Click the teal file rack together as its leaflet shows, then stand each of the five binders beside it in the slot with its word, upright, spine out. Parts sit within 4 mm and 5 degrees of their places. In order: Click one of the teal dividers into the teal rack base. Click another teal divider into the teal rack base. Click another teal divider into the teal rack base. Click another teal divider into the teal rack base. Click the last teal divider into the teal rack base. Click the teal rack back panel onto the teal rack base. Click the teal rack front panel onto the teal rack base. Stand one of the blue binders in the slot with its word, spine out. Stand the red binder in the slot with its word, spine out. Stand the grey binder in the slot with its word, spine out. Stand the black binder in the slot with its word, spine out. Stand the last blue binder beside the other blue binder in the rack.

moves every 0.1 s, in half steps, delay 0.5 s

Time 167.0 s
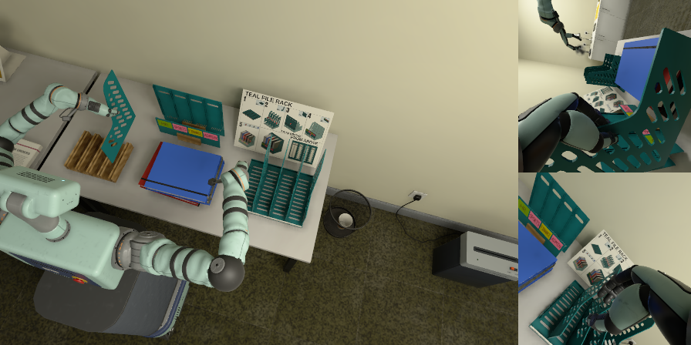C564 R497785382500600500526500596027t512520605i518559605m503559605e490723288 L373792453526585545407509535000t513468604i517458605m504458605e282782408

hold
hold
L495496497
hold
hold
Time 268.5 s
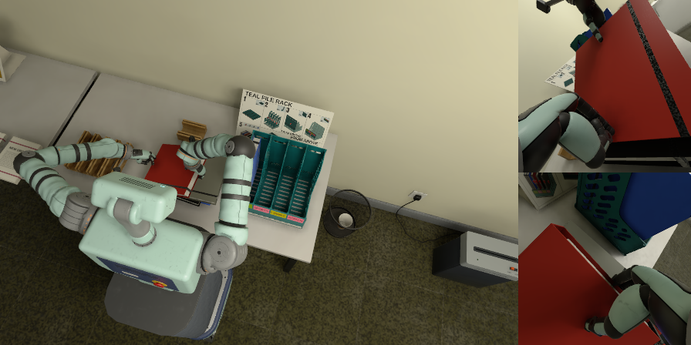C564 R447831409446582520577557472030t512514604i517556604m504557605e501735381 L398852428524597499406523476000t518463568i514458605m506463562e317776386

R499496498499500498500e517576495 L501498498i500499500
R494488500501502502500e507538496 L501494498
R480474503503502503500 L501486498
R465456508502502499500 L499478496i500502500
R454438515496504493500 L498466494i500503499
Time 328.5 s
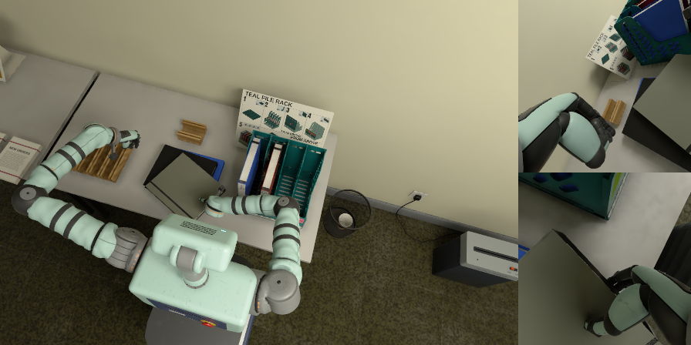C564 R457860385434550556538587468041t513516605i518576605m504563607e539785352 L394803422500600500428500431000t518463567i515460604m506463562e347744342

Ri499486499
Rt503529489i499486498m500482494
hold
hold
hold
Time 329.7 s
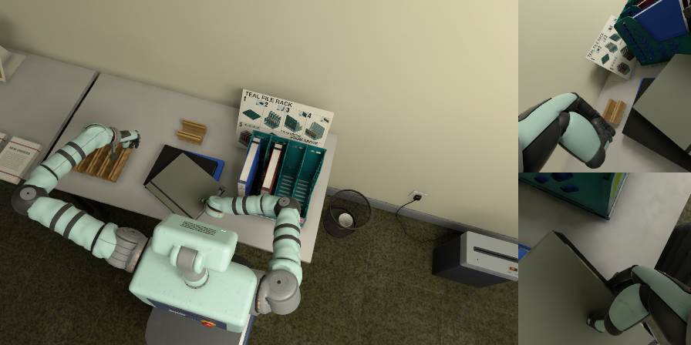C564 R458858385434549556538587468032t512520604i517565604m503562606e540784352 L394803422500600500428500431000t518463567i515460604m506463562e347744342

R511422488494502493500t502525490i500491499m502482494
R511426488486506487500
R514428490480508481500
R510428493477510477500
R507430494476510476500
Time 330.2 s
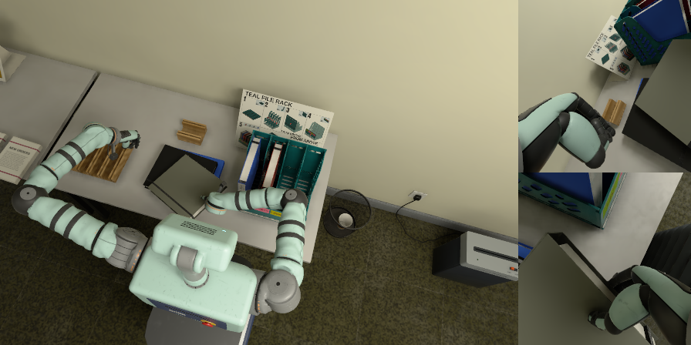C564 R460840382434551556539586468027t513523604i517563605m502562606e545769355 L394803422500600500428500431000t518463567i515460604m506463562e347744342

R506430492474510476500
R506430492474512476500
R505428490475514478500
R505424488476518480500
R505424490476520480500
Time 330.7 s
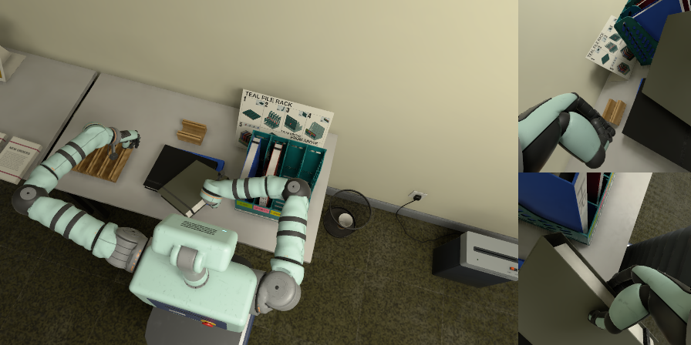C564 R464822380448570550550572451026t513523604i517563605m504562606e539750356 L394803422500600500428500431000t518463567i515460604m506463562e347744342

R504426493474520482500
R504424491475522484500
R504428491477524486500
R500438494483526490500t499525490i501492499
R499446496488530495500
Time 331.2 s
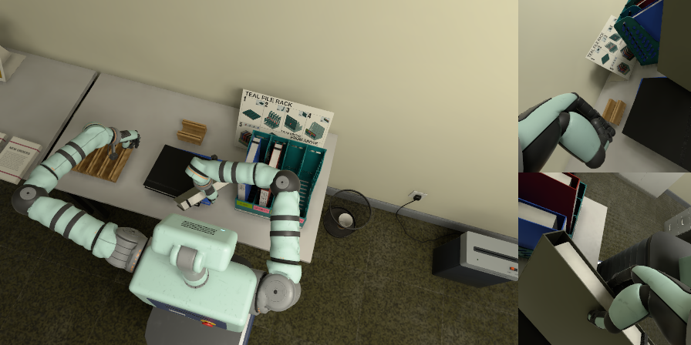C564 R466804377472590535555544429026t515523604i517563605m504561606e529736354 L394803422500600500428500431000t518463567i515460604m506463562e347744342

R496454501493534498500
R495460504496536501500
R493462506497536503500
R491462507497538503500
R490460507496538501500
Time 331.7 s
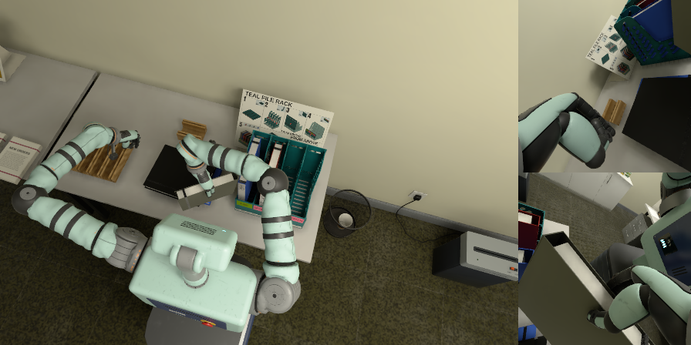C564 R467788375489598519543522412026t515523604i517563605m504561606e521729351 L394803422500600500428500431000t518463567i515460604m506463562e347744342

R492460509496536501500
R490460507499536502500
R489460505499538502500
R491460505497538503500
R491460505497538503500
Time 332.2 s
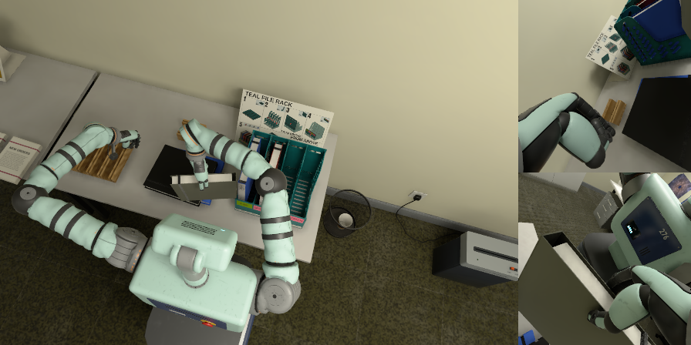C564 R465776378495599515506515401026t514523604i518563605m504561606e520728350 L394803422500600500428500431000t518463567i515460604m506463562e347744341

R493462504497538503500
R493462506497536503500
R494462508497536503500t499525490
R494462508497538503500
R493462506497538503500
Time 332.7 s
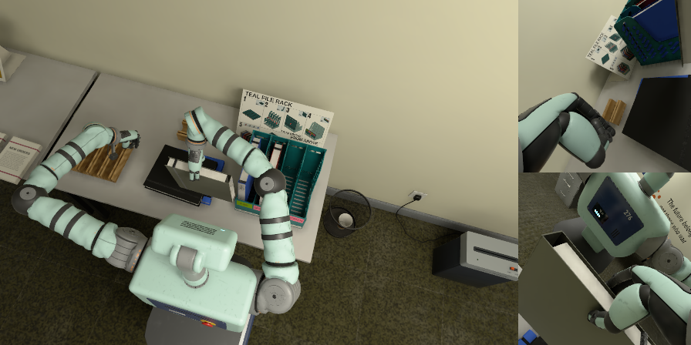C564 R461767381499599512471511405026t514523604i518563605m504561606e520727350 L394803422500600500428500431000t518463567i515460604m506463562e347744341

R493462506496538501500
R491460505498538501500
R491460505499536502500
R490460503497536503500
R490460503497538503500
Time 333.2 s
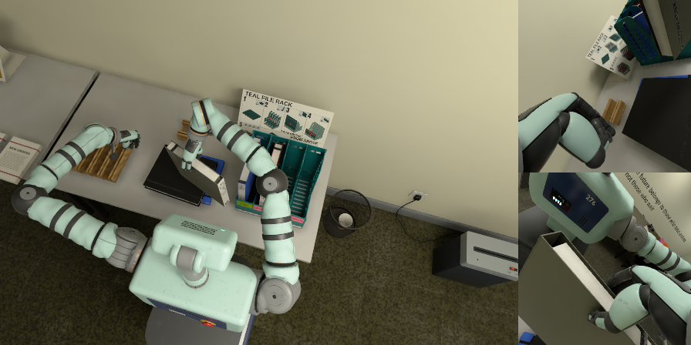C564 R459758383500600509441507419026t513523604i518563605m504562606e521725349 L394803422500600500428500431000t518463567i515460604m506463562e347744341

R491460505497538503500
R493460504497536503500
R492464500497534503500
R491468498499532502500
R496474499499524502500
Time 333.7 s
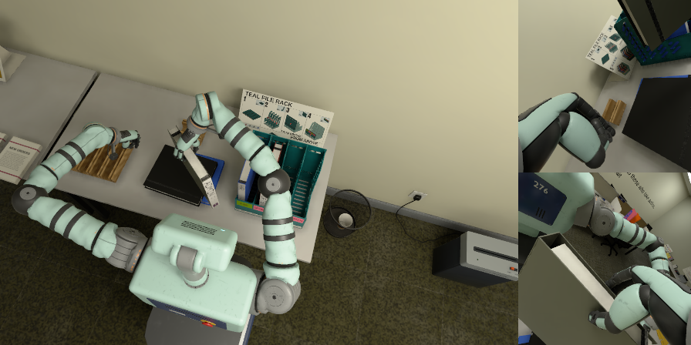C564 R456748386502600505414504448026t513523604i518563605m504562606e522722348 L394803422500600500428500431000t518463567i515460604m506463562e347744341

R499480498498516501500
R501488498
hold
R503494495
hold
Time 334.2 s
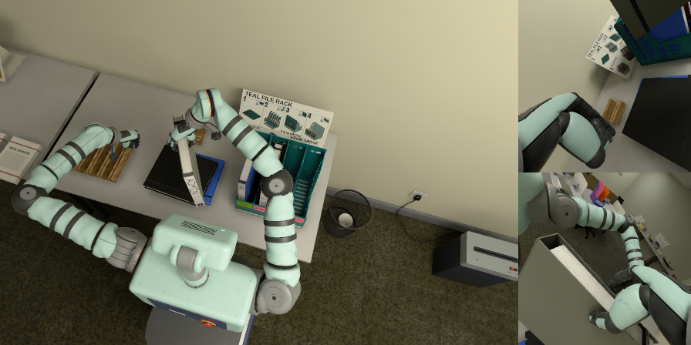C564 R453739388500600501402501479026t512523604i518563605m504562606e524718346 L394803422500600500428500431000t518463567i515460604m506463562e347744341

hold
hold
R502496493t501524490
R504496491
hold
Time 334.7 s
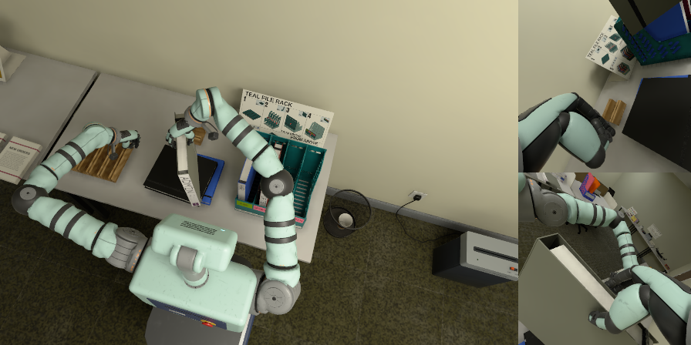C564 R453738389501600500401501483026t512523604i518563605m504562606e523717345 L394803422500600500428500431000t518463567i515460604m506463562e347744342

hold
hold
R520494496500502500500
R543492498501504502500
R573494500501508502500
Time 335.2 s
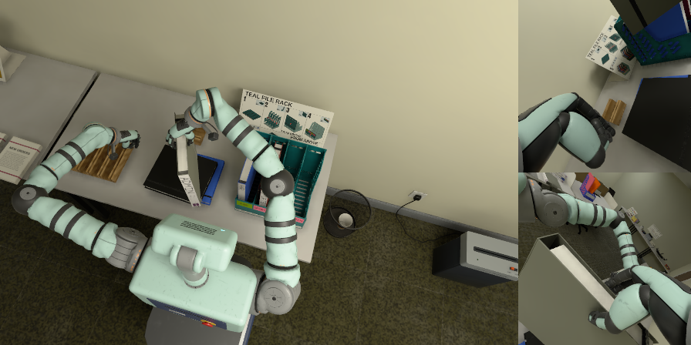C564 R453738388501600500401501483026t512523604i518563605m504562606e524717345 L394803422500600500428500431000t518463567i515460604m506463562e347744341

R599496503500510500500
R608498507500512500500t502524491m499482493
R609496504500512500500
R611494502500512500500
R613492503500512500500
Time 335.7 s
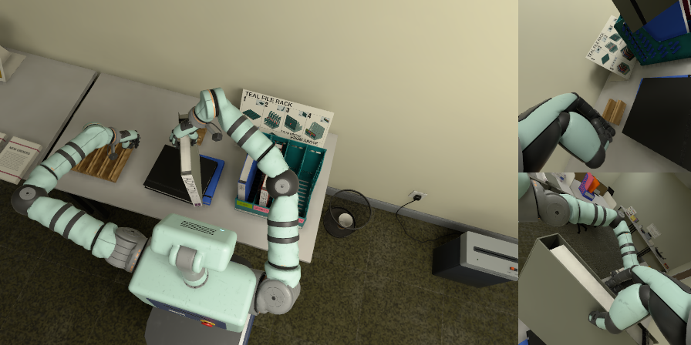C564 R459738388500600501401500486026t512523604i518563605m504562606e534717345 L394803422500600500428500431000t518463567i515460604m506463562e347744342

R612492505498510501500
R610492508498510501500
R610494506500512500500
R611496504500512500500
R612494499500512500500
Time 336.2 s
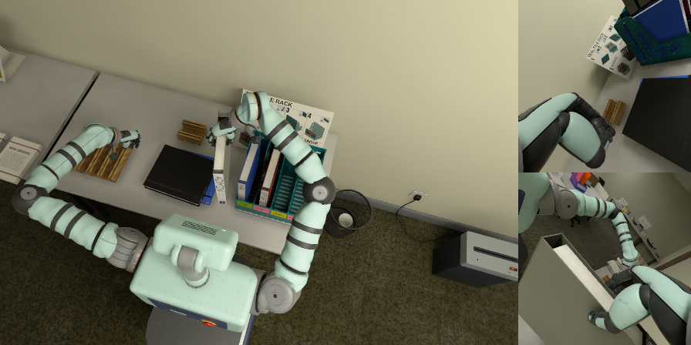C564 R489739391499600501400499497026t514523604i518563605m502561606e558718339 L394803422500600500428500431000t518463567i515460604m506463562e347744341

R614490499500512500500
R613488501500512500500
R607488505500512500500
R605490505500512500500t499524491i500491498
R604492506500510500500
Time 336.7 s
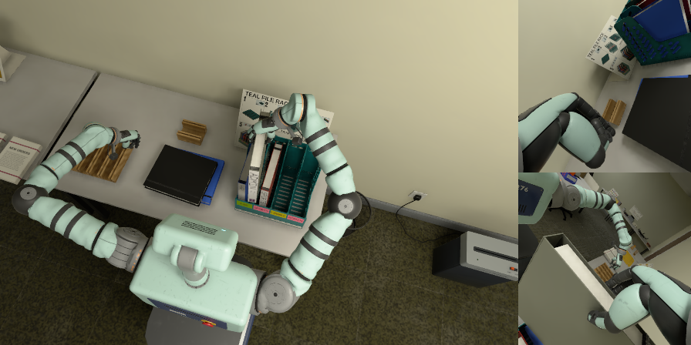C564 R519739393498600501400498508026t514523604i518563605m502561606e573721330 L394803422500600500428500431000t518463567i515460604m506463562e347744341

R596498508500510500500
R583510506499510498500
R557532502499506498500
R530554502
R513570501502502499500
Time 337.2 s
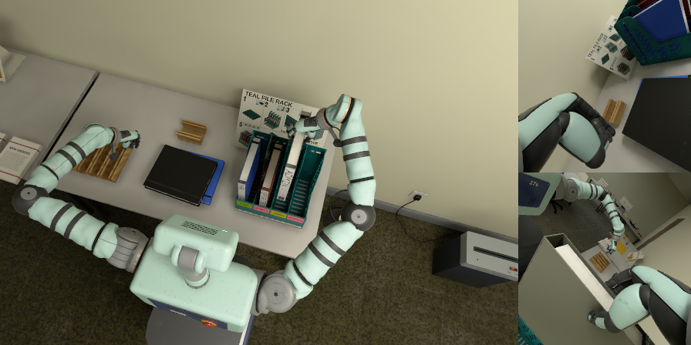C564 R550738395497600501402497520026t513523604i518563605m502561606e578722326 L394803422500600500428500431000t518463567i515460604m506463562e347744341

R504576499
R500570500
R501558504
R502550508
R502548508
